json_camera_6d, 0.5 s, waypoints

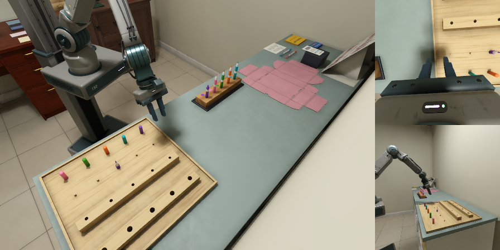R -109 -37 743, 23 82 53, -72 51 -48, 28. Camera 657, 2 -68 -73
{"arm": {"position": [-0.109, -0.037, 0.743], "rotation": [0.660, 0.270, -0.701, -0.716, 0.508, -0.478], "gripper": 0.028}}

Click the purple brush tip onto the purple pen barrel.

{"arm": {"position": [-0.247, 0.095, 0.673], "rotation": [0.438, 0.384, -0.813, -0.888, 0.326, -0.325], "gripper": 0.028}}
